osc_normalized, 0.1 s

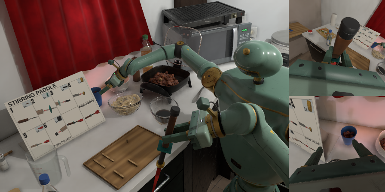R 467 -700 1056, 61 -50 -62, -63 -77 0, 96. L 560 111 1300, 68 -64 -36, -68 -73 0, 26. Base. Camera 883 643 1801, -38 -77 -51, -87 48 -8

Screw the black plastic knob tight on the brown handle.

[-0.023, -0.096, -0.048, -0.011, 0.007, -0.019, -0.74, 0.000, 0.000, 0.000, 0.000, 0.000, 0.000, 1.00, 0.000, 0.000, 0.000]
